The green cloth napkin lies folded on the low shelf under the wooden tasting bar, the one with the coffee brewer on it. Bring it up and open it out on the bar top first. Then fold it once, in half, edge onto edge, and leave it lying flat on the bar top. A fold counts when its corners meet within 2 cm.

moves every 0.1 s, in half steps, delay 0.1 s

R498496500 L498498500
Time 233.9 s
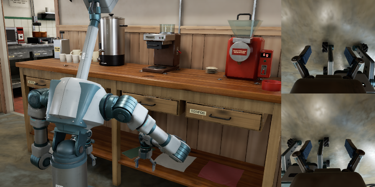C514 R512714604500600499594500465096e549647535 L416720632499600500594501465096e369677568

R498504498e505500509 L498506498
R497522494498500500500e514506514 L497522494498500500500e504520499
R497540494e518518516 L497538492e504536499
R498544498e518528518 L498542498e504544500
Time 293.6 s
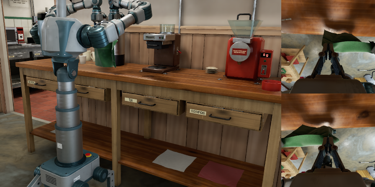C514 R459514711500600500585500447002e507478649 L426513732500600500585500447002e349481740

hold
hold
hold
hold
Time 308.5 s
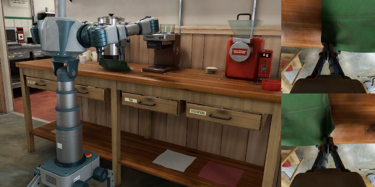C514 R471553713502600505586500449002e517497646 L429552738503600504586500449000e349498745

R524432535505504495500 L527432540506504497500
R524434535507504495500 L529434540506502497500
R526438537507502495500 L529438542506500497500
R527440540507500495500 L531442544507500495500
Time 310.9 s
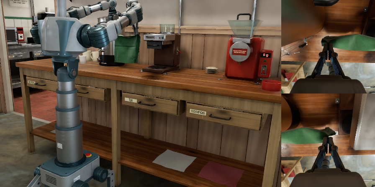C514 R496512752512597519585500447002e493482665 L454512778512598519585500447000e379483734

hold
hold
hold
hold
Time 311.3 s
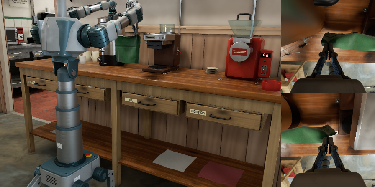C514 R496513752512597519585500447002e493482665 L454512778512598519585500447000e379483734

hold
hold
hold
hold
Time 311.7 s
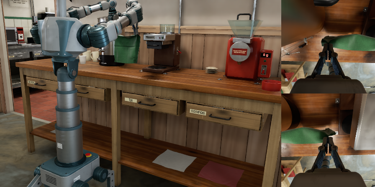C514 R496513752512597519585500447002e493482665 L455512778512598519585500447000e379483734

R499514494 L499514496
R499530492498500502500 L499530492
R497536490 L497536490498498502500
R496534487498500502500 L493532489
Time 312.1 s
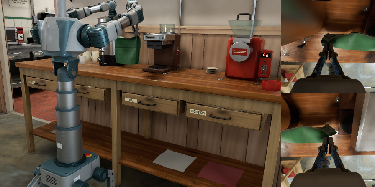C514 R495517752511598518585500447002e496485664 L455517777511598519585500447000e377486736

R486532484498500502500 L484532486496500501500e483512510
R474530483498500504500 L472530484e472510515
R462530481496500503500 L460528483496500501500e463520520
R454532480496500503500 L454534478496500503500e457520519
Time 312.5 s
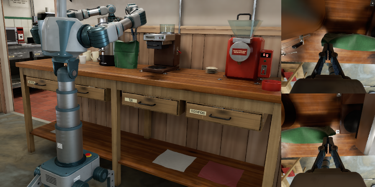C514 R492525749510598517585500447002e499488662 L451524775510598517585500447000e369489740

R453540472494500503500 L453542472494500503500
R452550464493500505500 L452550466491500505500
R455556458491500507500e515518494 L455556460491500507500
R459556455491500507500e515518494 L457556454491500507500
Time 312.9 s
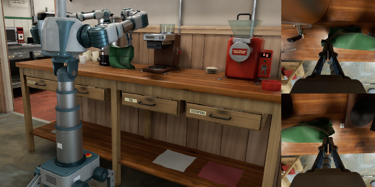C514 R481535743508599512585500447002e503492660 L440535768507599512585500447000e358493743

R462554453491500505500e517528492 L462554453491500505500
R467552454493500505500e517528492 L465550455491500505500
R471548456493500505500e515526492 L471548456491500505500
R473548454493500505500 L473548454
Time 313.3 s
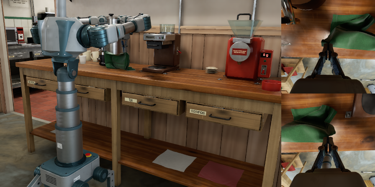C514 R474548733504600507585500447002e508497657 L433547759504600507585500447000e350499745

R472548452496500503500 L472548452496500503500
R472548450496500503500 L470548450494500503500
R470550448496500503500 L470550448494500503500
R472552448496500503500 L470552448496500503500
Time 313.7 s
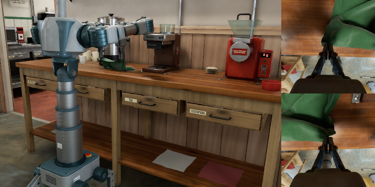C514 R467559723502600503585500447002e512502654 L426559749502600503585500447000e345504746

R472552450496500503500 L472550448e484522502
R474546452 L474546452496500501500e488516501
R477540457498500502500 L477540457
R480536463 L480536463498500502500
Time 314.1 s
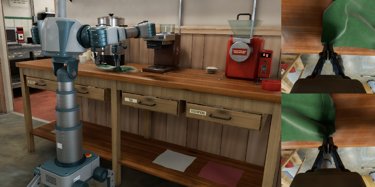C514 R462570712500600501585500447002e514507652 L421570738501600501585500447000e341508746

R486532470 L484532470
R491524477 L489524476
R493518479 L492518481
R492514483 L494514483
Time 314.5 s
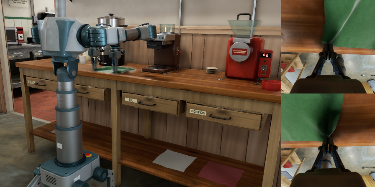C514 R459578706500600500585500447002e515510651 L418577732500600500585500447000e340511746

R495506489 L495506489
hold
hold
hold
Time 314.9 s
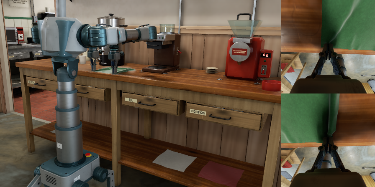C514 R458579705500600500585500447002e515511651 L417579731500600500585500447000e339512746

R500498498
hold
R502498500
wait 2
L500498496
hold
R502498496
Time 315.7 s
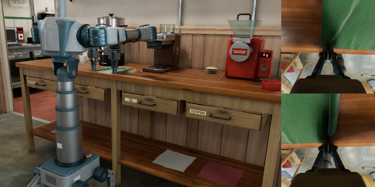C514 R458579705500600500585500447002e515511651 L417579731500600500585500447000e340512746

R509498491 L507496493
R514498486 L514496486
R518496484 L518498482
R518496484500500500514 L518498484500500500509
